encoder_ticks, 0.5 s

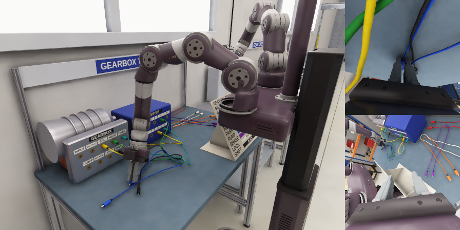R joints 51 13 42 76 -147 -85 -102, 346 -346 1213, 11 72 -68, 64 -58 -51, 50. L joints 19 59 33 81 105 -27 -17, 376 398 879, -14 42 -90, -95 -31 0, 12. Torso joints 878. Base. Camera -195 856 1431, 58 -73 -36, -78 -62 0
2626,2190,2530,2917,376,1078,888,50,2259,2717,2422,2964,3241,1741,1850,12,878,0,0,2048

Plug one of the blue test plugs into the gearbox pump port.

2626,2190,2530,2917,376,1078,889,50,2336,2562,2449,3066,3088,1773,1781,0,878,0,0,2048
